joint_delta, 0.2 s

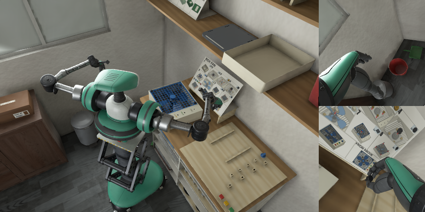R joints 79 89 -80 102 59 -60 55, 487 -511 978, 0 -1 -100, 85 -53 0, 12, tips 15 33 124, 24 61 125, 6 60 125, -10 43 56, -22 42 51. L joints 65 114 -48 136 77 -69 58, 365 405 1096, 0 0 -100, -91 -42 0, 96, tips 15 12 123, 21 -106 124, 4 -106 125, -13 -107 122, -28 -104 102. Torso joints 288. Base. Camera -723 -632 2271, 60 29 -74, 43 -90 -1

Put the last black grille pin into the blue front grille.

R499424516488491482497488t500509497i500496499m500495498r500500500l501499501 L500501500500500501500500 B500500500
